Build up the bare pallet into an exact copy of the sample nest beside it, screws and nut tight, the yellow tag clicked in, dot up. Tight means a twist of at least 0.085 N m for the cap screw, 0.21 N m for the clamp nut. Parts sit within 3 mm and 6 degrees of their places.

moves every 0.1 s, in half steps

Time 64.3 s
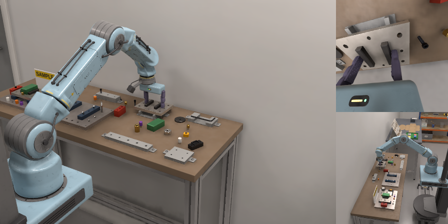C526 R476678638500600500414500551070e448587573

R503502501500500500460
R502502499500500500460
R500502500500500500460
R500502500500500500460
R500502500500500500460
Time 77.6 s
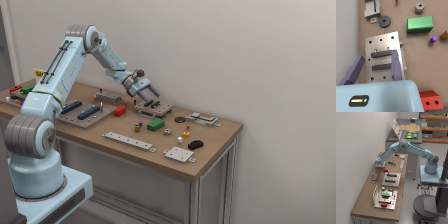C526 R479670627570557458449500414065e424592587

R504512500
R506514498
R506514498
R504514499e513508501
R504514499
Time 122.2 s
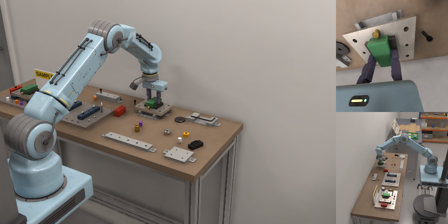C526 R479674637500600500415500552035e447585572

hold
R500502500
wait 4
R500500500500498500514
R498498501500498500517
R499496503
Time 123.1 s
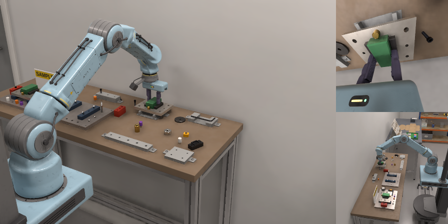C526 R479674637500600500414500552035e447585572

R497494503500500500527
R491494506
R489498504500500500526
R491500506
R491500506
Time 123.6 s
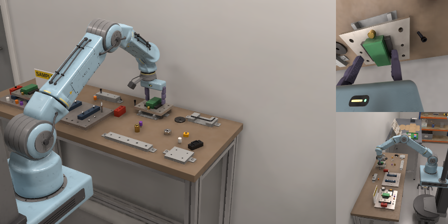C526 R477673638500600500414500552069e446585573

R493500505
R496502501
R498506501
R500508500
R500508500
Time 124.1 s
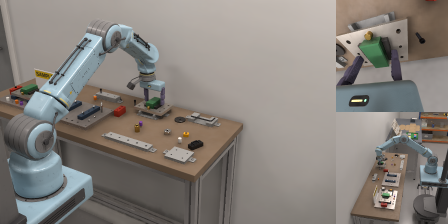C526 R476674639500600500414500552069e445586573

R500508500
R500510500
R500510500
R500506500
hold
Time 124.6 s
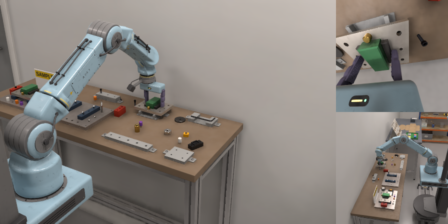C526 R476676639500600500414500552069e446586574

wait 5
R499504498500502500500
R501508497500502500496
hold
R502502499
hold
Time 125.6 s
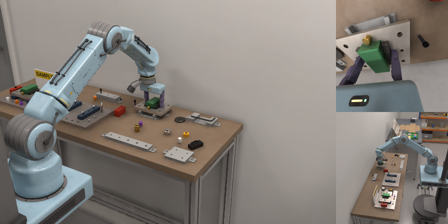C526 R477677638500600500415500553065e446587574

R501500497500500500496
hold
R500500500
hold
R500500500500500500497
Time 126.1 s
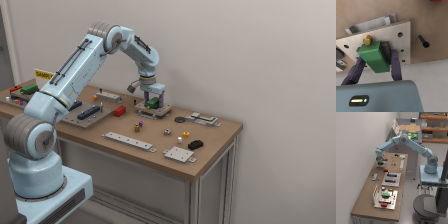C526 R477678638500600500415500553060e446587574

hold
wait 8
R500500500500500500495
hold
hold
R500500500500500500505
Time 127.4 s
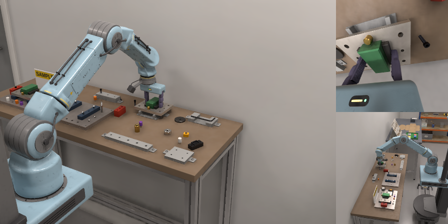C526 R477677638500600500415500552059e446587574

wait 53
R498498501
R498496501
R500494500
R500492500
R502490499
R502488499
hold
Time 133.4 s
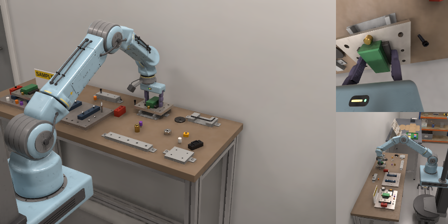C526 R477677638499600500415499553059e446586573

hold
R500494500
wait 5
R500494500
R500490500
R499488498
R499486498
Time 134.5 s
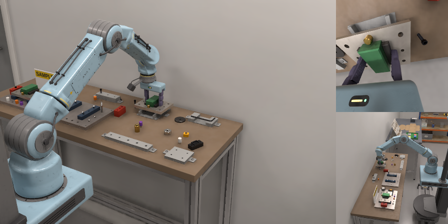C526 R477676638500600500415499552059e446586573

R500484500
R500484500
R500486500
R500490500
hold
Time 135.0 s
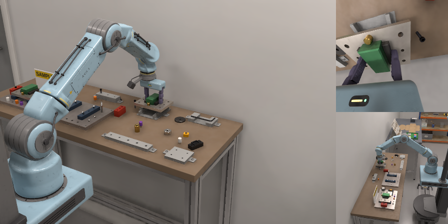C526 R477673639500600500415499552059e446585573

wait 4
R500488500
R500482500
R499476498
R497472497
R488470498
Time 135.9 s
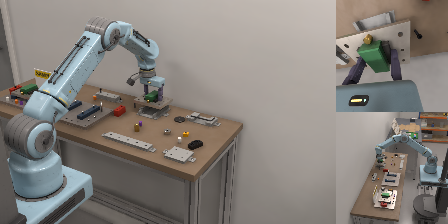C526 R476669638500600500415499553059e445583572

R478472498
R464476497
R455478494
R444482494
R437488497
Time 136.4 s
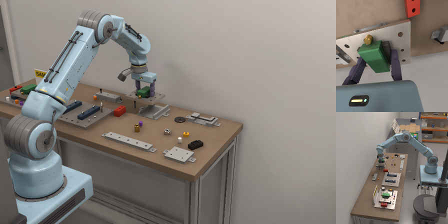C526 R466664637500600501415499553059e439576570

R430492498
R425494495
R424494493
R422496494
R422498494
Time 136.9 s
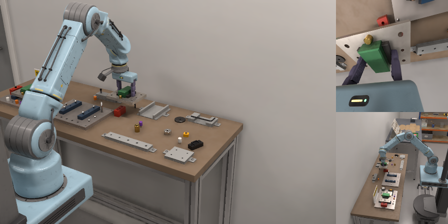C526 R446664636500600501415499553059e428570569

R422498494
R421496490497498499500
R421494490
R422492492
R422494494e468488495
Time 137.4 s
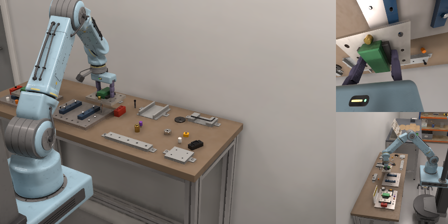C526 R424664634500600500415500552059e417566568

R423494496
R423494496500498500500
R427496495
R439498494
R449500497
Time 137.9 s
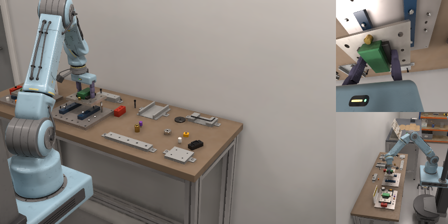C526 R406664633499600500414499551059e409564568

R461502498
R473506498
R485510500
R494516500
R498518501
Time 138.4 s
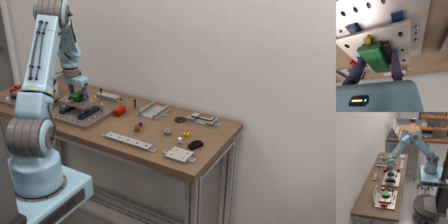C526 R398667633499600500414499551059e406565570

R499514498
R501506497
R501500497
hold
R500496500
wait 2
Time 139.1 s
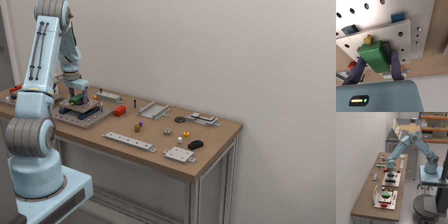C526 R398671633499600500414499551059e406567571

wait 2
R500496500
R500498500499500498500
R499500498
R499502498
R499502498
R500502500499500498500
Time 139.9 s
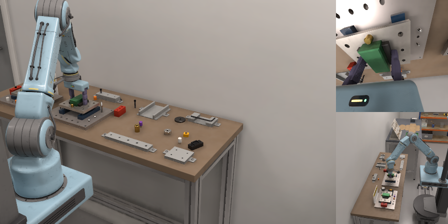C526 R398672633499600500414499551059e405567572

R500502500
R500502500
R500500500
R500498500
hold
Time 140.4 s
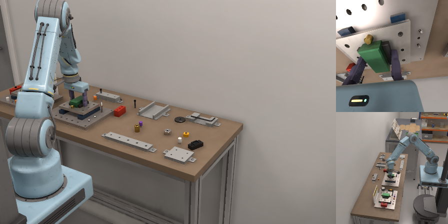C526 R398673633500600500414500551059e405568572

hold
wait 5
R502498499
R502500499
R502502499
R500502500
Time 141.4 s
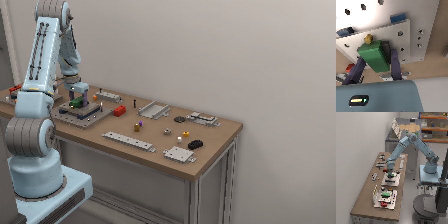C526 R398674633500600500414500552059e405568573

R500502500
R500504500
R500506500
hold
R500506500
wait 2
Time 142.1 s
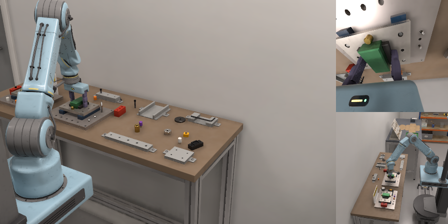C526 R398675633501600500414501552059e405569573

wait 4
R500502500500500500515
R500500500500500500509
R498498501
R497498499
hold
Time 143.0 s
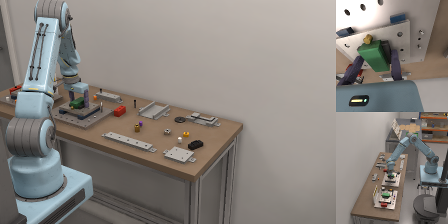C526 R398674633501600500414501552068e404568573

hold
R500494500
R500484500
R500470500
R501460502
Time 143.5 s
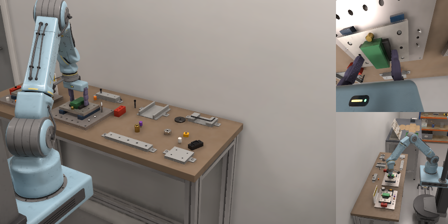C526 R398671633501600500414501552068e404567571

R502458499
R502462499
R500476500
hold
hold
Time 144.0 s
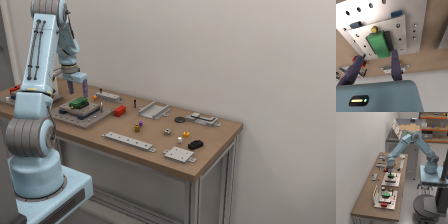C526 R398663633501600500414501552068e404564568

hold
R519500499500498500496
R540500499500498500488
R564502498501498502500
R577502498501496502489
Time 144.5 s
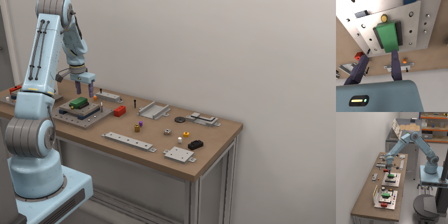C526 R408663633500600500413500550054e409564567

R587504496500496500500
R587504498500496500491
R584504501500494500500
R584504499500496500494
R573508499500496500500
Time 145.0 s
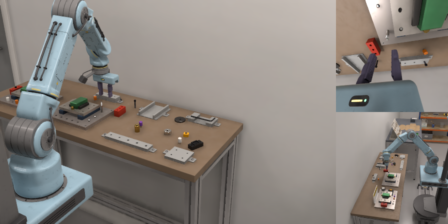C526 R429664632500600500411500546035e421566567

R559512498
R542518498
R526524496
R518528497
R516528498500500500497
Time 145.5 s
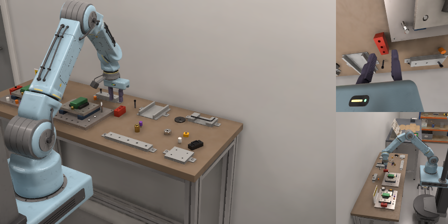C526 R440670632500600500411500545036e427569568

R516528498
R516528498500500500496
R513522499
R508514499
R504506499
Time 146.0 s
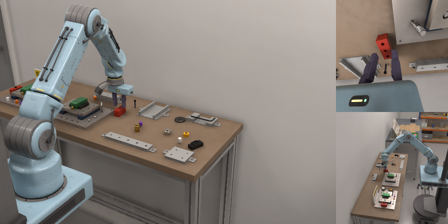C526 R444676631500600500411500545031e430573571

hold
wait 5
R502502499
R503506501500498500500
R503514501
R501520502
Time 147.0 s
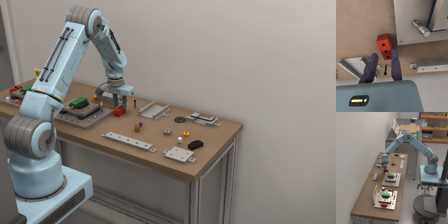C526 R444678631500600500410500545031e430573571

R500518500
R500514500
R501506497
hold
R502498499
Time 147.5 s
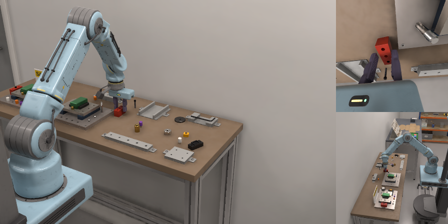C526 R444681631500600500410500545031e431575572

R502500499500500500468
hold
hold
hold
hold
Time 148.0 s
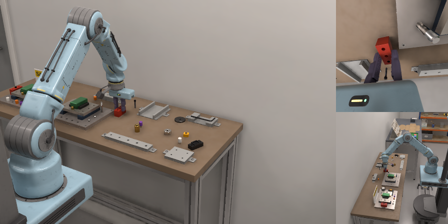C526 R444681631500600500410500545023e431575572

hold
hold
hold
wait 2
R500490500
R500476500
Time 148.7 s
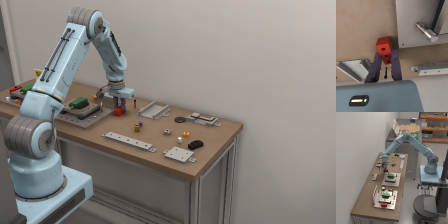C526 R444679631500600500411500545022e431574572

R498458501
R494446502
R483436505
R470436505
R452448510
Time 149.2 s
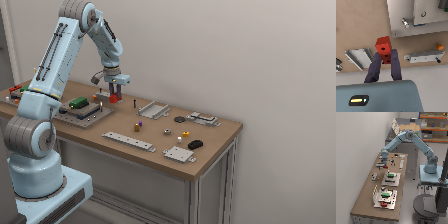C526 R440664632500600500411500545022e427567567

R439466515500502500500
R426484519
R419496517500504500500
R415500519
R413500519500504500500
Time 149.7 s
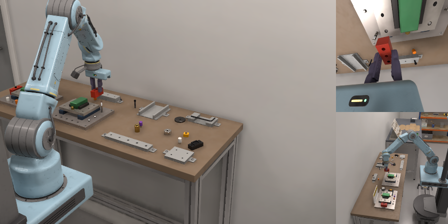C526 R418661637500600500412500547022e416565568

R412500516
R410500512500502500500e461504511
R411500514500504500500
R412502516
R417504518500502500500
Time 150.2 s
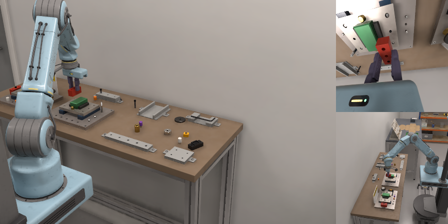C526 R394661641500600500413500550022e404567572

R425506517500504500500
R440516511
R458528504
R477536501
R489534500
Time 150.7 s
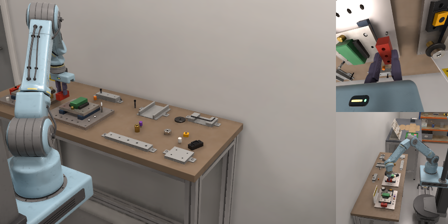C526 R382668643500600500414500551022e396571576

R496530500
R497526499
R499520498
R500514500
hold
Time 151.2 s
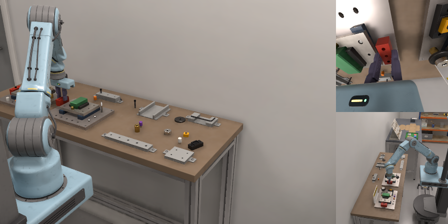C526 R381674643500600500414500551022e396574578

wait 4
R500500500
hold
hold
hold
R502500499
R502502499
R503504501
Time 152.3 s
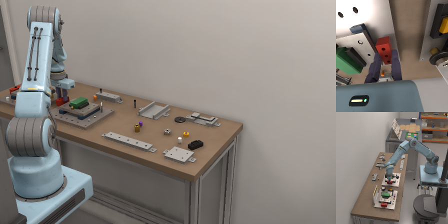C526 R381674643500600500414500551022e396574579

R500504500
R500504500
R500506500
R500506500
R500504500
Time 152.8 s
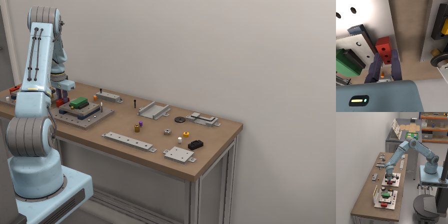C526 R381675643500600500414500551022e396575579

R500502500
hold
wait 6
R500502500
R500504500
R500504500
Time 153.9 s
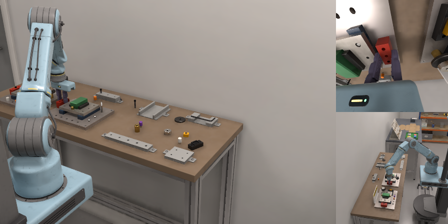C526 R381676643500600500414500551022e396576580

R501504502
R501506502
hold
R500502500
hold
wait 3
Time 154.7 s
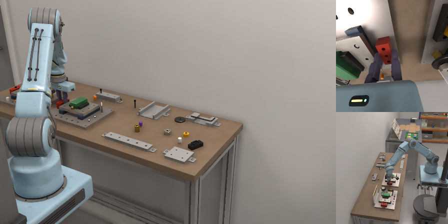C526 R381677643500600500414500551022e396576580

R500502500500500500515
R500500500500500500505
hold
R498498501
hold
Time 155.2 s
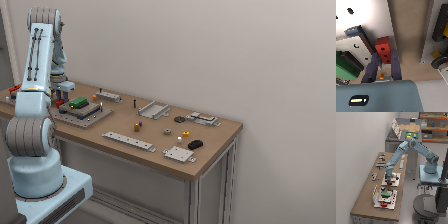C526 R381677643500600500414500551028e396576580

hold
R500494500
R500486500
R500476500
R500468500
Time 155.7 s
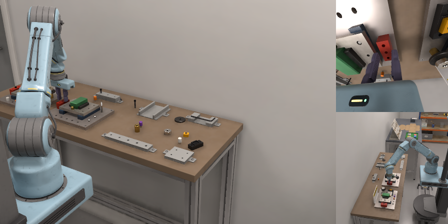C526 R381673643500600500414500551028e395575579

R500464500
R500466500
R500478500
hold
hold
hold
